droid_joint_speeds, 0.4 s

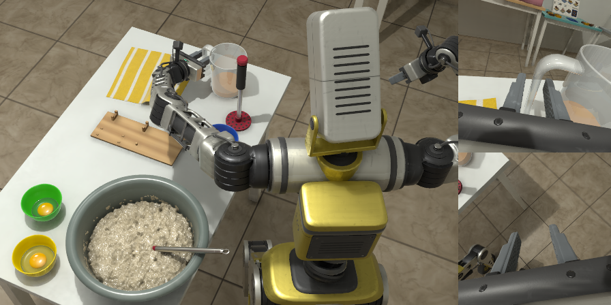R joints 87 79 -70 124 -88 73 13, 423 -266 257, 43 29 -85, 55 -84 0, 44. L joints 72 35 -113 35 34 43 -119, 693 274 85, 74 -63 -23, -65 -76 3, 28. Torso joints 327. Base. Camera -686 296 1403, 60 -5 -80, -4 -100 3

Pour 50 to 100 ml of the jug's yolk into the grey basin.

[0.00, 0.00, 0.00, 0.00, 0.00, 0.00, 0.00, 0.60, 0.00, -0.01, 0.00, -0.02, 0.00, 0.01, 0.01, 1.00, 0.000, 0.000, 0.000, 0.000]
